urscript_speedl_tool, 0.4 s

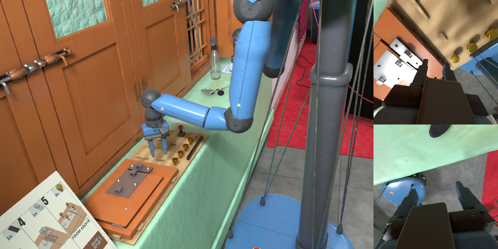R 235 658 1740, 0 100 0, 47 0 88, 94. L -173 700 1109, -1 100 0, 96 1 27, 38. Base. Camera 791, -4 47 88, 100 9 0

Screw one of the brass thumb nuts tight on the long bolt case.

speedl(in_tool([0.000, 0.000, 0.000, 0.00, 0.00, 0.00]), a=5) # right
rq_move(0) # right
speedl(in_tool([0.005, 0.131, 0.054, -0.01, 0.00, -1.24]), a=5) # left
rq_move(153) # left
set_base([0.000, 0.000, 0.000])
